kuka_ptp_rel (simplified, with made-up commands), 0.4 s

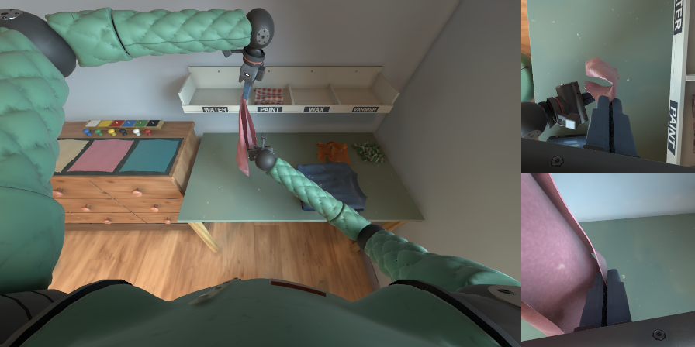R joints 27 22 -50 110 -6 -64 46, 786 22 990, 84 20 -51, 24 -97 1, 2. L joints 100 29 -95 101 88 -99 149, 779 56 1279, 10 24 -97, 97 -23 5, 2. Torso joints 869. Base. Head 0 52. Camera 141 1 1620, 61 0 -79, 0 -100 0

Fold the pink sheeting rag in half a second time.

R: PTP_REL {A1 2.46, A2 4.52, A3 -1.45, A4 1.64, A5 8.60, A6 2.08, A7 -5.11}
R: GRIP(0.4)
L: PTP_REL {A1 -0.39, A2 1.14, A3 0.59, A4 0.85, A5 -0.68, A6 1.38, A7 -14.53}
L: GRIP(0.0)
